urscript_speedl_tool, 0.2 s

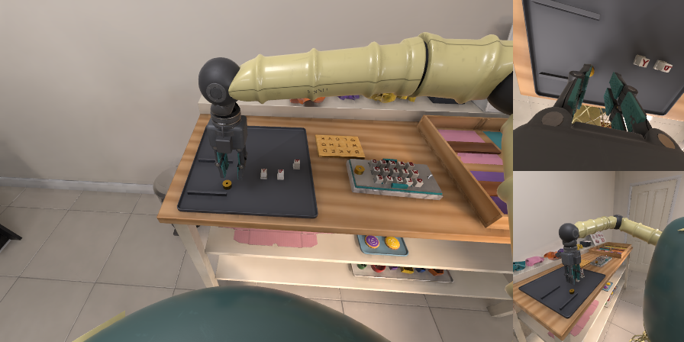R -63 429 415, 1 100 0, 99 -1 -14, 34. Camera 1352, 0 73 68, 100 0 0

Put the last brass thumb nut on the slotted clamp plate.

speedl(in_tool([-0.018, -0.068, 0.092, 0.02, -0.02, -0.06]), a=5)
rq_move(179)
